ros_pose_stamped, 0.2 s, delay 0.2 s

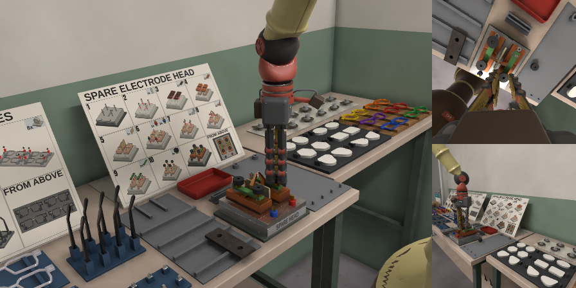R 571 52 925, 0 0 -100, 85 -53 0, 23. Base. Camera -192 401 1342, 89 -25 -38, -29 -96 -5
pose: {position: {x: 0.5713, y: 0.0523, z: 0.9253}, orientation: {x: -0.875, y: -0.485, z: 0.002, w: 0.001}}
gripper: {position: 0.0228}
base: {forward: 0.0000, left: 0.0000, turn_left: 0.000}

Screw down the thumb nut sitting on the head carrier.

pose: {position: {x: 0.5713, y: 0.0536, z: 0.9256}, orientation: {x: -0.937, y: -0.350, z: 0.003, w: 0.001}}
gripper: {position: 0.0377}
